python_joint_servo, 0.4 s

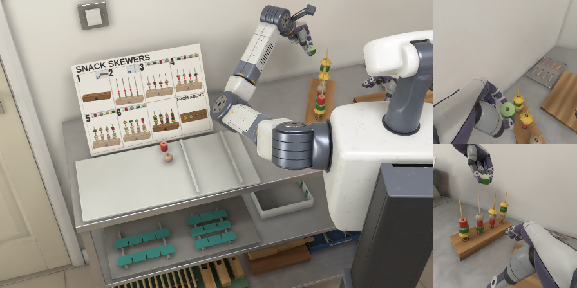R joints 74 56 -85 115 -117 36 -124, 536 -93 153, -3 48 -88, 94 32 14, 96, tips 15 -12 123, 21 106 124, 4 106 125, -13 107 122, -28 104 102. L joints 61 27 -34 83 63 -77 33, 672 111 246, -10 -49 -86, -98 18 0, 15, tips 15 -26 125, 15 -67 125, 6 -45 65, -11 -42 58, -22 -41 52. Torso joints 729. Base. Camera -840 372 1261, 72 3 -69, 2 -100 -1
right.servo_j([1.291, 0.979, -1.476, 2.012, -2.049, 0.634, -2.160])
right.gripper.move(0.096)
right.move_thumb(0.015, -0.012, 0.123)
right.move_index(0.021, 0.106, 0.124)
right.move_middle(0.004, 0.106, 0.125)
right.move_ring(-0.013, 0.107, 0.122)
right.move_little(-0.028, 0.104, 0.102)
left.servo_j([1.066, 0.476, -0.601, 1.447, 1.099, -1.349, 0.579])
left.gripper.move(0.015)
left.move_thumb(0.015, -0.026, 0.125)
left.move_index(0.015, -0.067, 0.125)
left.move_middle(0.006, -0.045, 0.065)
left.move_ring(-0.011, -0.042, 0.058)
left.move_little(-0.022, -0.041, 0.052)
torso.move(0.729)
base.move(0.000, 0.000, 0.000)

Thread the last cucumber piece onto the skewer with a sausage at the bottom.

right.servo_j([1.291, 0.980, -1.475, 2.012, -2.049, 0.633, -2.160])
left.servo_j([1.075, 0.421, -0.630, 1.444, 1.054, -1.334, 0.619])
left.gripper.move(0.000)
left.move_thumb(0.016, -0.033, 0.123)
left.move_index(0.016, -0.061, 0.124)
left.move_ring(-0.010, -0.042, 0.058)
left.move_little(-0.021, -0.041, 0.052)
